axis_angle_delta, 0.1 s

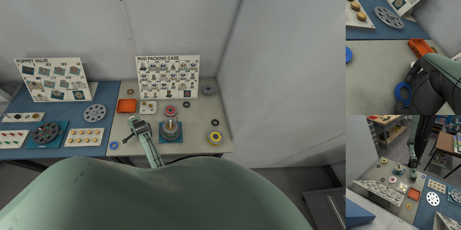R 304 472 1, 0 0 -100, 41 91 0, 27, tips 21 24 131, 22 88 131, 8 53 85, -14 48 75. Base. Head 34 58. Camera 87 39 880, 44 30 -85, 56 -83 0

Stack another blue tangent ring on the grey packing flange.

position: 0.0 0.0 0.7; gripper: 1.2; thumb: 0.2 1.6 -0.6; index: 0.3 -1.5 -0.6; middle: 0.0 0.0 -0.3; ring: 0.0 0.0 -0.2
base: 0.0 0.0 0.0
head: -0.1 0.0
